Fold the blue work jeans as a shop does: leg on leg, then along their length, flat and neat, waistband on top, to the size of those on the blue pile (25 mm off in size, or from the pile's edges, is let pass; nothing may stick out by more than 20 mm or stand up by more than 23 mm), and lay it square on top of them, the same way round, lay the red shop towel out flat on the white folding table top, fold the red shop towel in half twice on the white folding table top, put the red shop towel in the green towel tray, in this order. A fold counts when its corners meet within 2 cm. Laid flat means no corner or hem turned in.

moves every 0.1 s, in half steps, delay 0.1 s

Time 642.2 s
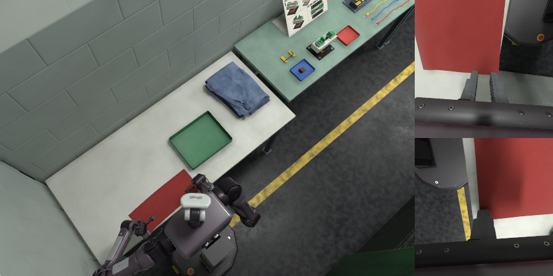C568 R491999380500600500435500576000e562983325 L408999314495600507564509424020e379943247

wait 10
R503496499
R504488498
R503482499
R500478500500500500520
R494468501
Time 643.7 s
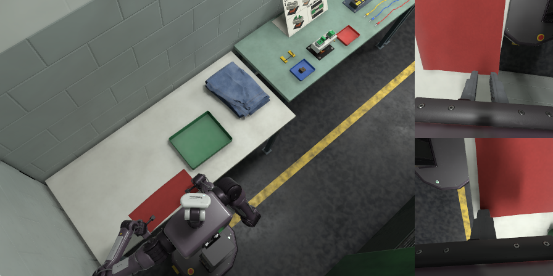C568 R491999380500600500435500576000e563983326 L408999314495600507564509424020e379943247

R488458504
R484456506
R484460506e494514527
R491476503 Le495496504
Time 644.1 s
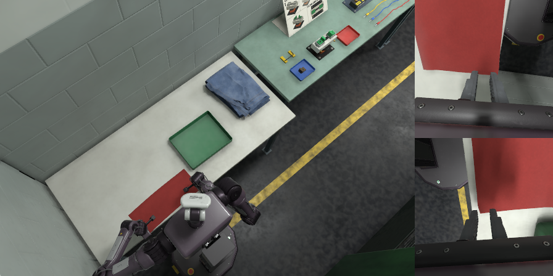C568 R488999381500600500435500576020e563984329 L408999314495600507564509424020e379943247

hold
hold
hold
R501488503 L500510507498500499500
